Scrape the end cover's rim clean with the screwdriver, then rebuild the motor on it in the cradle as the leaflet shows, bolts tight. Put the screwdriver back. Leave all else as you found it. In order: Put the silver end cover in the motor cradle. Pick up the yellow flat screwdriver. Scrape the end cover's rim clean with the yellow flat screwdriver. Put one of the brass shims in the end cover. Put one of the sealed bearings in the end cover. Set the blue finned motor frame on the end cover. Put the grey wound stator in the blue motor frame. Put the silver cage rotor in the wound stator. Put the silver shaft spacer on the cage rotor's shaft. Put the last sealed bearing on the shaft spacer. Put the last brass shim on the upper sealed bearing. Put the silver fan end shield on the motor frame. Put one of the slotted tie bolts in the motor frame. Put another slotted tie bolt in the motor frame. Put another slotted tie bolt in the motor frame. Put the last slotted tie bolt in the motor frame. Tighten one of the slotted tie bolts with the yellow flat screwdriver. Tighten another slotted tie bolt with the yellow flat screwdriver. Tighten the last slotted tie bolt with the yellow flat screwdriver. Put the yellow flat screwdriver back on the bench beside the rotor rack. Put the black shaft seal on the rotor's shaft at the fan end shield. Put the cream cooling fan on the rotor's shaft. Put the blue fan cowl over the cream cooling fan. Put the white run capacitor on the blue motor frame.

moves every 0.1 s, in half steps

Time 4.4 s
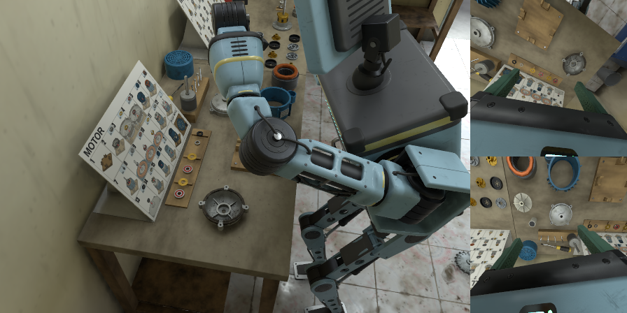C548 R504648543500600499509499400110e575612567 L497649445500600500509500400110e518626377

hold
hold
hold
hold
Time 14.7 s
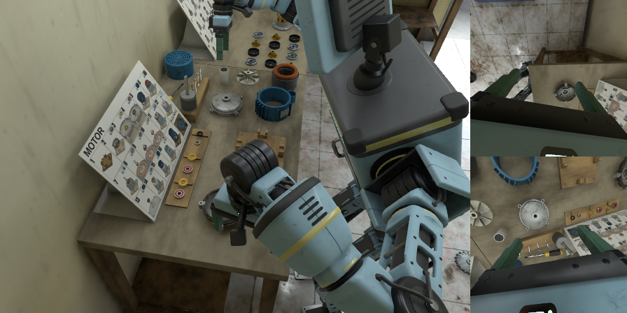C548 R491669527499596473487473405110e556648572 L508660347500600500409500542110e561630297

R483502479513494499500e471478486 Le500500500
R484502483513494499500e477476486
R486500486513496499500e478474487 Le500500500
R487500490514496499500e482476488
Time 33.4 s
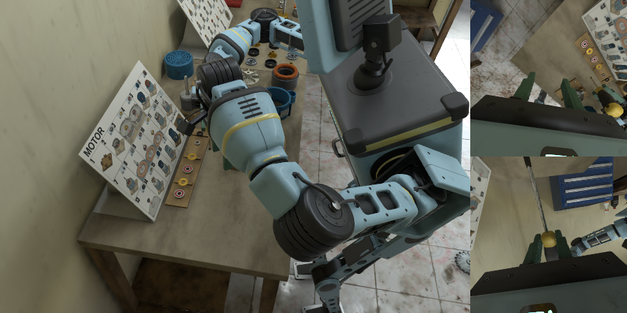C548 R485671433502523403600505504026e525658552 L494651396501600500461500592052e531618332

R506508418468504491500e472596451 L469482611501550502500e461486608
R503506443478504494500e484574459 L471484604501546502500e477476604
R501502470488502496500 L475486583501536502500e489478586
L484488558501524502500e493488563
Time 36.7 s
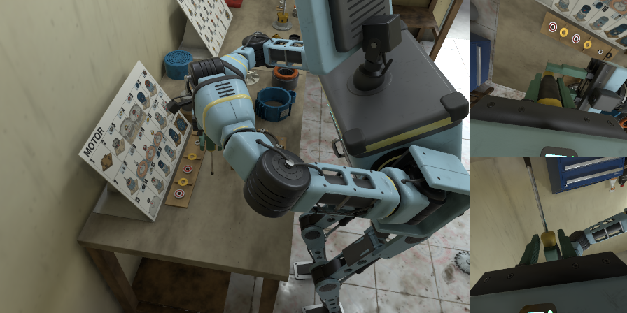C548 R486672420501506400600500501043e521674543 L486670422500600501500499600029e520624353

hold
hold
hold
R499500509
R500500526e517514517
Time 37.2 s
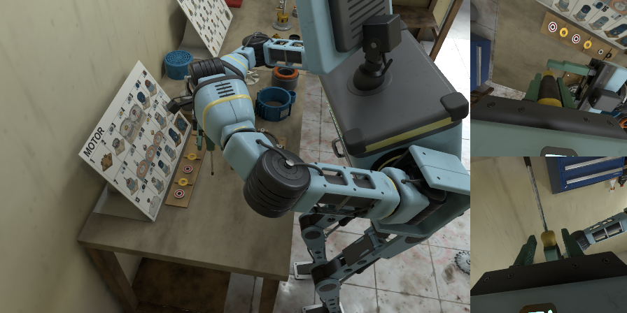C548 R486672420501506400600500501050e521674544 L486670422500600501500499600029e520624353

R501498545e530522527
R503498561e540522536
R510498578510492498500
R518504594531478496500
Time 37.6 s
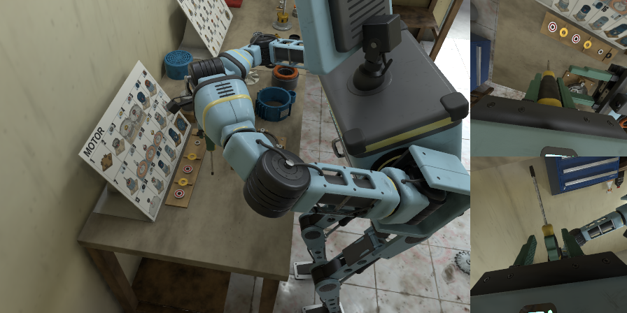C548 R487672434503509400600499503050e529676552 L486670422500600501500499600029e520624353

R525504604547472494500 L506500487501504502500
R526504608558478490500e518420534 L516504464500514504500
R523504607565488489500e517422527 L529506437500524506500
R520504604565496489500e516434519 L541506415503532507500
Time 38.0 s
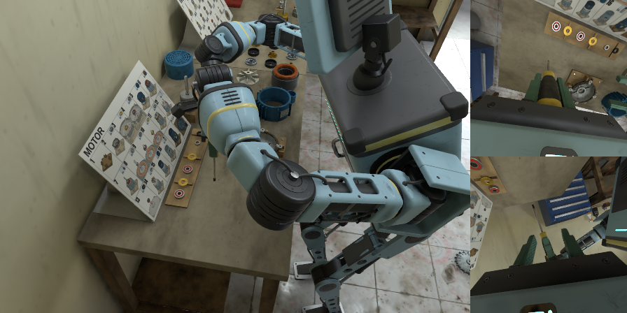C548 R492673457520547414598489516050e533661560 L490671415497600501510499599029e522624344

R519506602565504491500e517446517 L549508401504538509500
R516504599566512493500e519454516 L551508396504542509500
R513504598564520494500e518462512 L552508397506542509500
R511500597561528495500e520464512 L549506403506538509500
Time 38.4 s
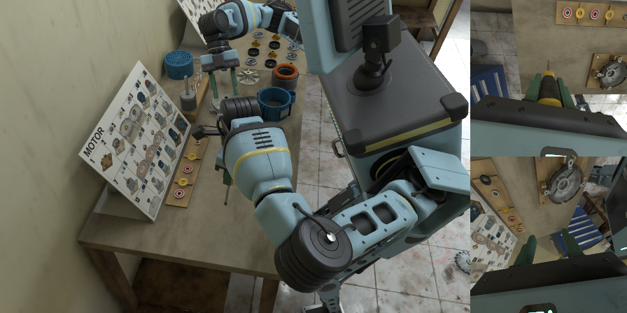C548 R495674479517580443598479499050e538651563 L501673393490599507540497592029e535629318

R512500594559532498500e522466513 L543508418505532507500
R510498591556536501500e522468511 L534504439504526505500
R509498587553540503500e520474512 L519502462501516502500
R511498582546540503500 L507502484500506500500
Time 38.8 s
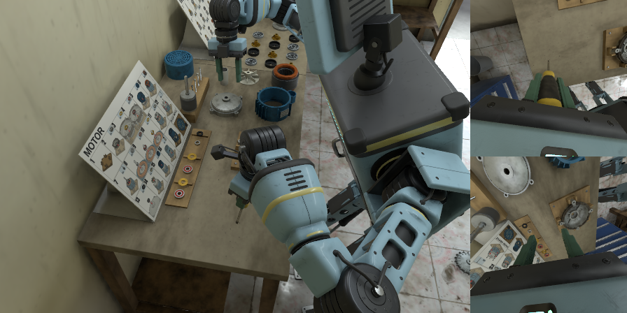C548 R498674499506597477593486465050e543645566 L508674378488599512557497582029e548634304

R509496570540536503500
R506496553529530503500
R504496533519520503500
R501498513
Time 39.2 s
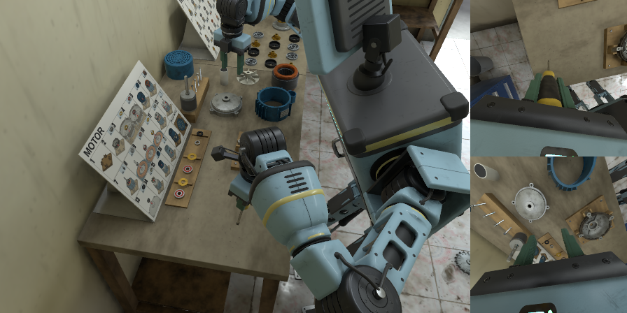C548 R499673511500600499582499443050e546643568 L508674378488599512557497582029e548635304

R499500503
hold
hold
B499500497
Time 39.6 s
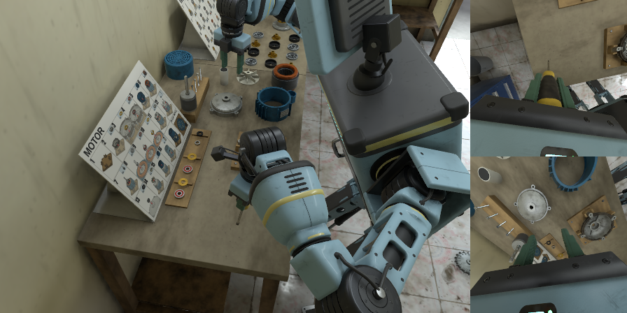C548 R499673512500600499582500443050e546643568 L508674378488599512557497582029e548635304

B496501489
B493501477
B489502464
L503498501 B485503453
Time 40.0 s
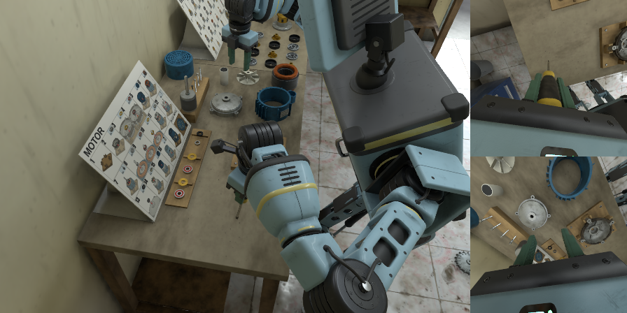C548 R507673518500600499578499438050e558643571 L508674384489599513562497578029e542635308

B482504444
B480504437
B478504431
B477505426
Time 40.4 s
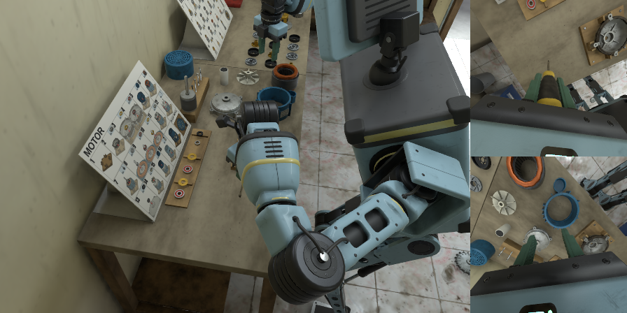C548 R534673534500600499565500424050e593643576 L509674402492599515576497565029e529635321

B476505424
B476505425
B477505427
B479505431
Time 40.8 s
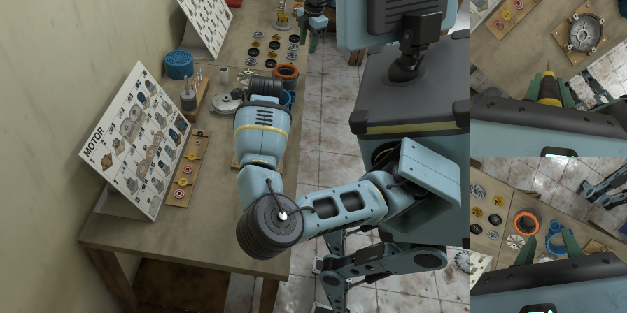C548 R570673546500600499546500411050e637643573 L516674424495599516589497546029e515635340

B481504437
B483504446
B486503455
B489502466
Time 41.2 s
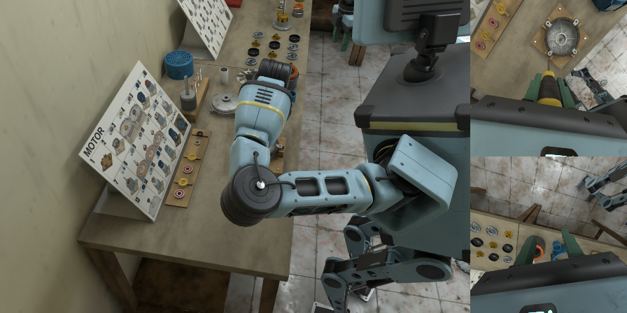C548 R598673549499600499530500405050e669643565 L523674438498599517595497530029e508635355

B493501478
B497500490
hold
hold
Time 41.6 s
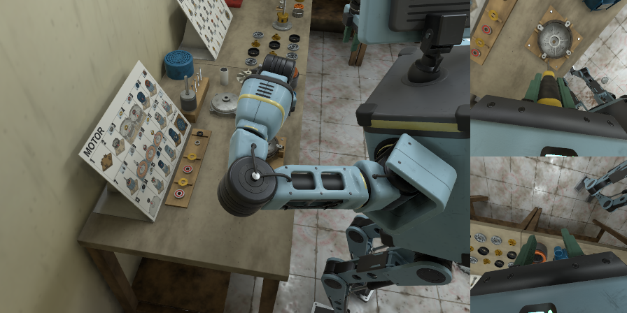C548 R604673550500600499526500403050e676643562 L525674442499599517597497526029e507635359

hold
hold
L485514495511514500500
L471532492522528500500
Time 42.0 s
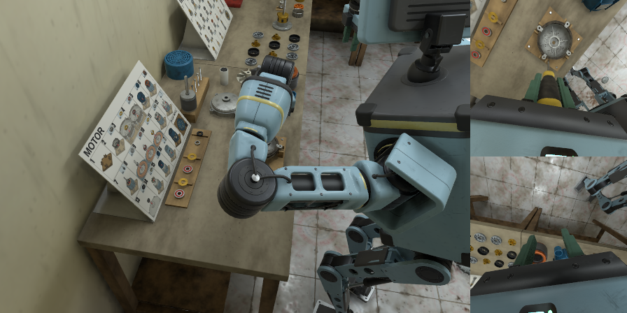C548 R604673550500600499526500403050e676643562 L524675441499598520598496521029e507636357

L473544496519526499500
L486544501513518499500
L504530505507514501500
L525518503503510503500
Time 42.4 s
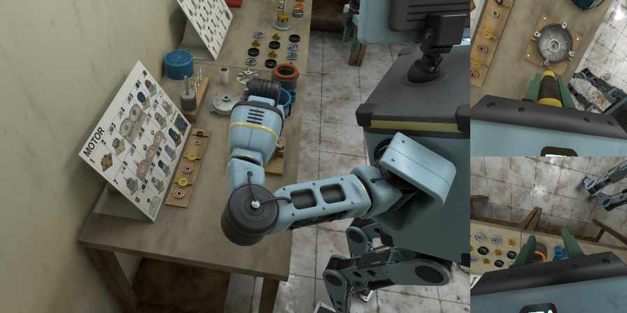C548 R604673549500600500526500403050e676643562 L520682441502595531600496506029e509644349

L547516505500500504500
L563516507499488503500
L564514513497472499500e490478540
L562514520498460490500
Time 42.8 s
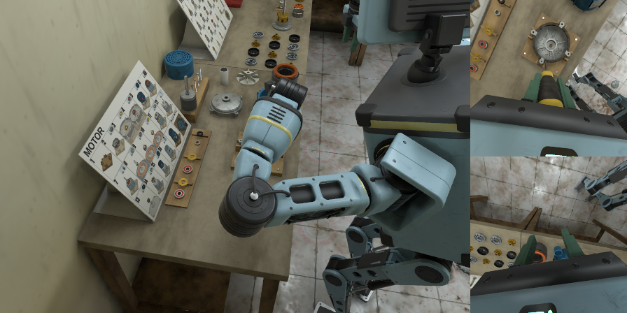C548 R604673549500600500526500403050e676643562 L530683441490595530598505518030e507640354

L554514528502452488500
L548514533502448488500
L543514539504450488500
L542514541506450489500
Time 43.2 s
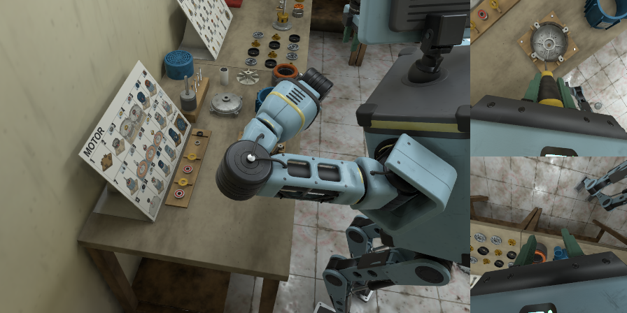C548 R604673549500600500526500403050e676643562 L540683447481595524584503554030e506634371

L530514544504448494500e507478588
L531512550507450491500
L528512553510450492500
L522510556512450491500
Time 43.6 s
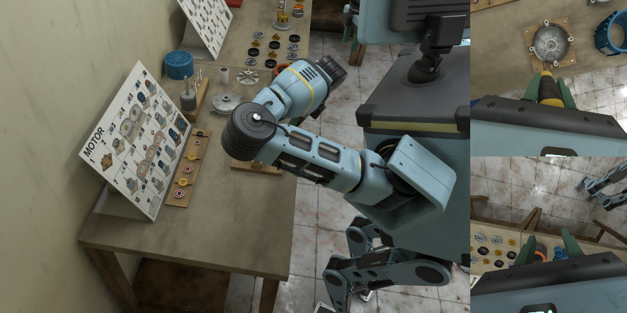C548 R604673549500600500526500403050e676644562 L545683454470595512555507584032e509627392

L517510558513450490500
L513510559514450492500
L507510562515450494500
L503508557515454494500e514500535
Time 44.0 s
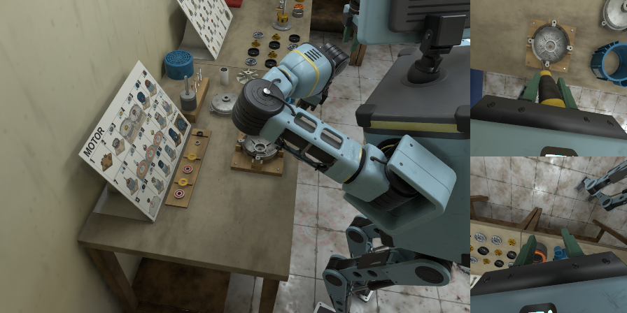C548 R604673549500600500526500403050e676643562 L548683465467595500517506598033e514625408

L501500530513472495500
L503490501514494497500
L501488476512508497500
L498490462504514500500
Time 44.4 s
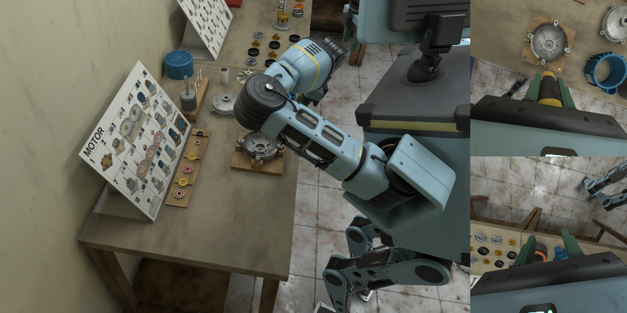C548 R604673550500600499526500403050e676643562 L548682466469595501507501600029e514624407

L494504474502510499500
L491516495
L493518516
L495518530500496500500
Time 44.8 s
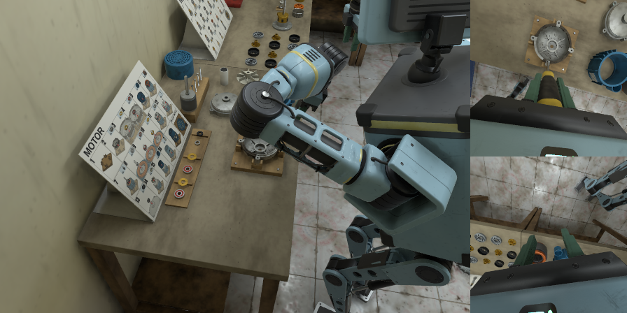C548 R604673549500600500526500403050e676643562 L548682463470595502511501599029e513624404

L494520550503478501500
L491518564506460500500
L484516567511452500500
L477514561513450501500
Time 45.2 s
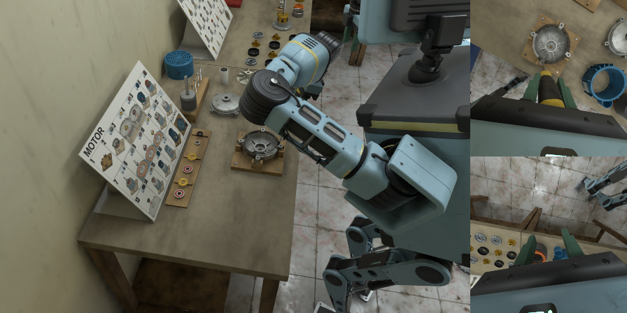C548 R604673549500600500526500403050e676643562 L547683472470595488484507598033e518625416

L474512558516448502500e513508527
L469512551514448503500e513502521
L462512545514450503500
L459512542513450506500
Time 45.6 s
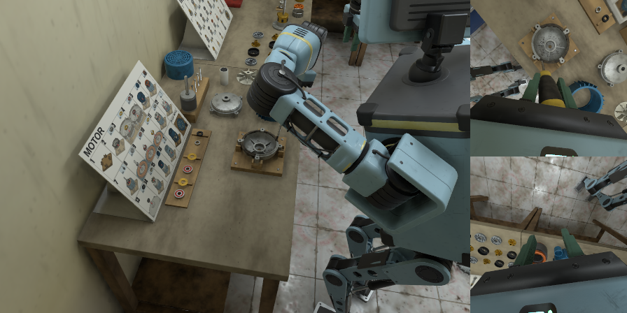C548 R604673549500600500526500403050e676643562 L542683482476595478446506584033e523626424

L455512539514448507500
L452510536513448510500
L447508534513448512500
L447510523511450511500
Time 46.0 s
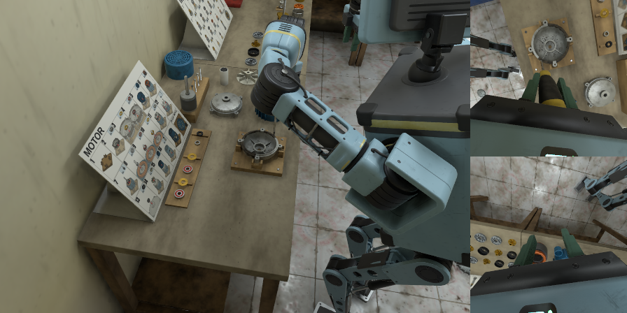C548 R604673550500600500526500403050e676643562 L533683488487594470417506555035e525630429

L445510518508450510500e499508503
L442510512508448510500e499504503
L440510507507448512500e495506498
L442508506507452517500e496502500
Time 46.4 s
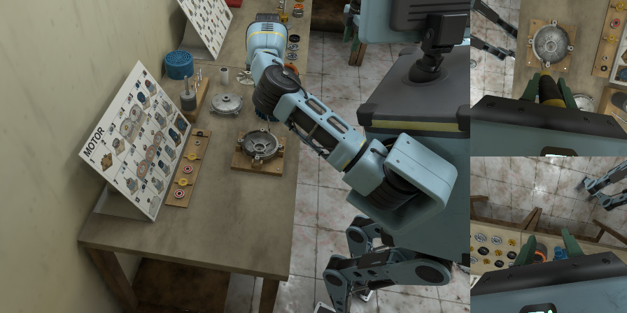C548 R604673550500600500526500403050e676643562 L524683491500595468402506518034e526633431

L469500504503470514500
L493488503505486513500
L492468497518474512500
L482456492529454508500
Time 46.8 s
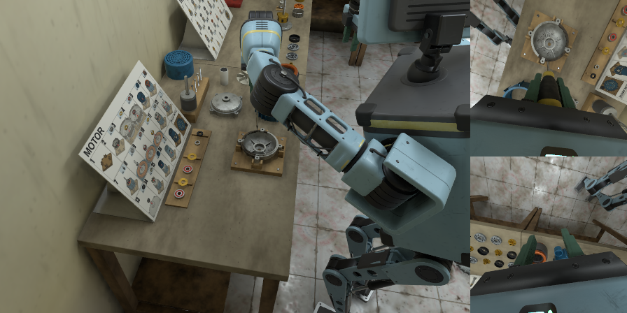C548 R604673550500600499526499403050e676643562 L520680491501597474400500496029e524630427

L486466493522464502500
hold
hold
L501500502
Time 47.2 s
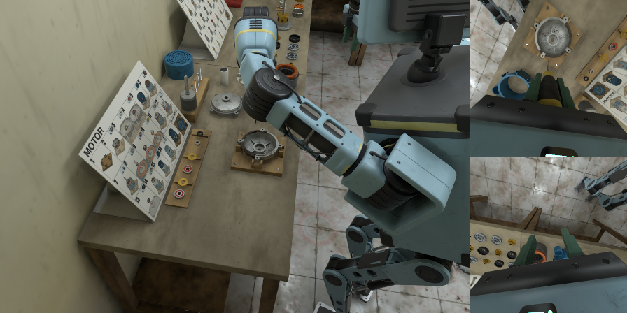C548 R604673550500600499526500403050e676643562 L518676490503599485402500481029e520628421

hold
hold
hold
hold
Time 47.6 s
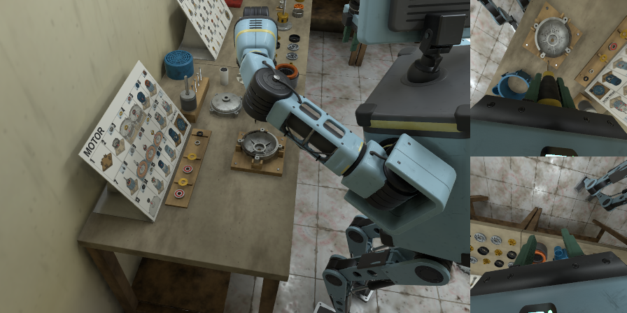C548 R604673549500600500526500403050e676643562 L518676490503599484402500481029e520628421

L510504503496512500500
L521510504488524498500
L531516507482536499500
L533520506479540502500e535498544
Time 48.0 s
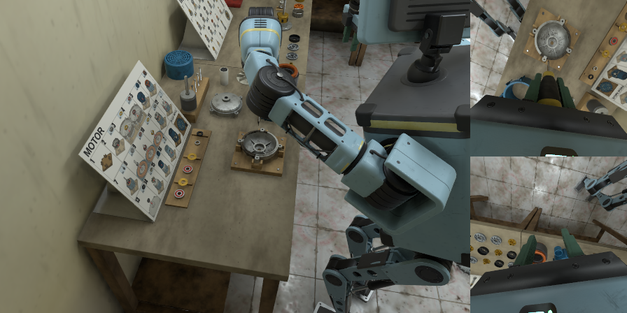C548 R604673550500600500526500403050e676643562 L522678491501597476400500497029e523630426

L523528499486528501500e524488523
L510530494494514500500e507494508
L491524493497506499500
L473518498498498501500
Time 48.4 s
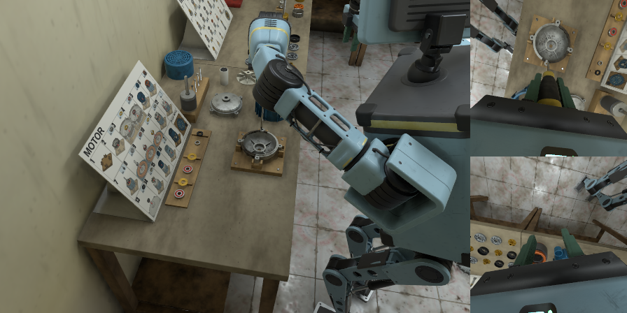C548 R604673550500600499526500403050e676643562 L525682491497595470401501512029e527628430

L451520496499478503500
L434518492500458504500
L434516486499448507500
L441516481499446509500
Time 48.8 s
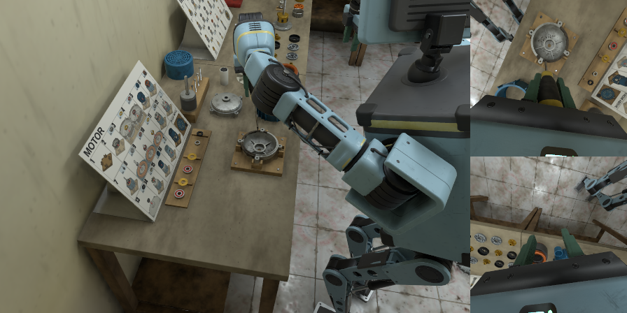C548 R604673550500600499526500403050e676643562 L515683490508595470401503484030e525632430

L449514475499446507500
L447512470496448510500e480500471
L455512464495448509500
L455512458494448511500
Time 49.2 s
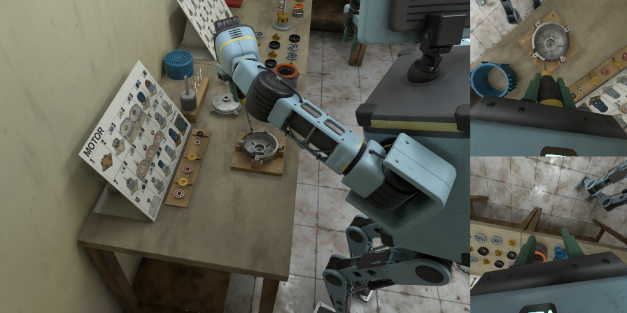C548 R604673550500600499526499403050e676644562 L506683485520595476416504446030e521633425

L464512454494448507500
L467512451491448506500
L473512448491448506500e470492441
L482514449493448503500e471490438
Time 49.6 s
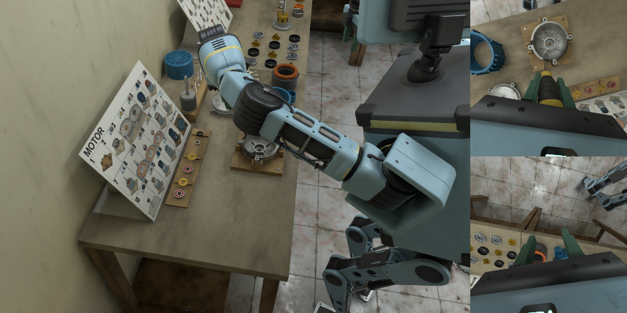C548 R604673550500600499526500403050e676643562 L500683477527595487444504417030e513632412

L484514444490448502500
L490514442488448503500
L500512446493448499500
L500510446488452498500
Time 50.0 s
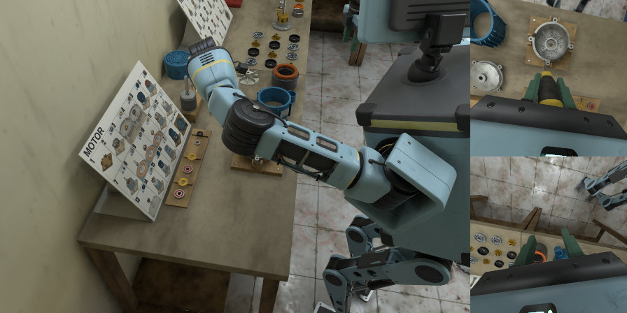C548 R604673550500600499526499403050e676643562 L497683467530595499483505402031e508631394

L500502472489472500500
L496492495e508488520
L496486517487508501500e513486555
L499488530490514502500
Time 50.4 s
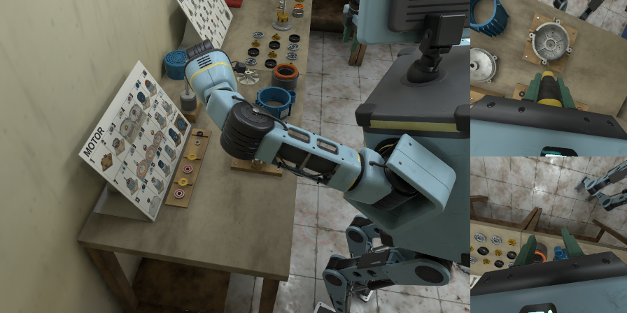C548 R604673550500600499526500403050e676643562 L496682466531595499493501400029e508629394

L506504526498510501500
L509520505
L505516485
L504516473500496500500
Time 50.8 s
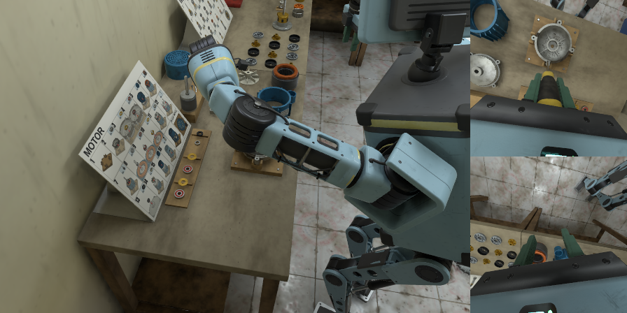C548 R604673550500600499526500403050e676643562 L498682468530595498489502401029e509630397

L502518452496478500500
L504518434491460499500
L511516431490450497500
L519514439488448496500
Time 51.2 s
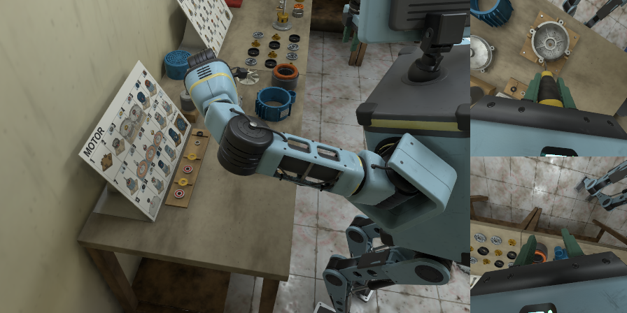C548 R604673549500600499526499403050e676643562 L498684457530595508516503401030e507629380

L526508457495448498500
L526498464499448498500
L529498465500446500500
L532498466500446500500
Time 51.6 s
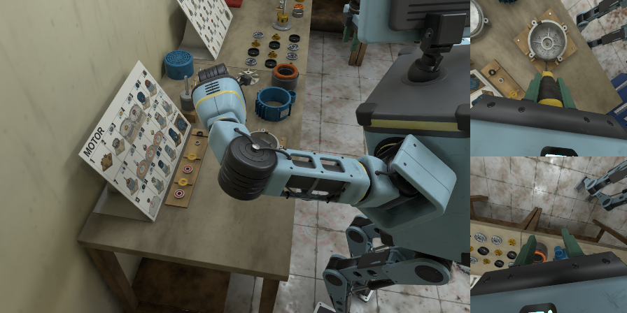C548 R604673550500600499526500403050e676643562 L504685449525595516554500416029e508629364

L536498471501446497500
L538500476501446497500e518488448
L542500481499448498500
L543498483500450500500
